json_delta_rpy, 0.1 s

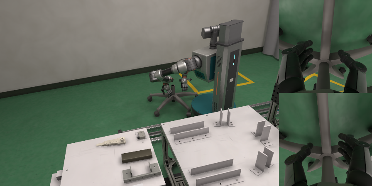R 514 -51 202, 4 10 -99, -94 35 0, 70, tips 0 -44 145, 23 43 146, 0 43 146, -23 43 146. L 525 193 203, 3 -10 -99, 96 27 0, 69, tips 0 44 145, 23 -43 147, 0 -43 147, -23 -43 147. Base. Camera -1218 1478 1496, 77 -41 -50, -52 -85 -11

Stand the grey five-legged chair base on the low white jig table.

{"right": {"position": {"x": 2.4, "y": 5.1, "z": -10.0}, "grip": 0.56}, "left": {"position": {"x": 1.3, "y": -3.9, "z": -10.1}}}
